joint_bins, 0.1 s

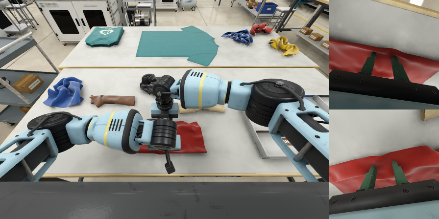R joints 99 8 -99 74 -89 81 67, 476 0 836, -17 0 -98, 0 -100 0, 39. L joints 83 15 -90 114 50 -96 96, 368 2 836, 21 0 -98, 1 100 0, 39. Torso joints 451. Base. Head 0 52. Camera 161 0 1358, 62 0 -79, 0 -100 0

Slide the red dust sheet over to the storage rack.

128 128 128 128 128 128 128 90 128 128 128 128 128 128 128 92 128 128 128 128 128 128
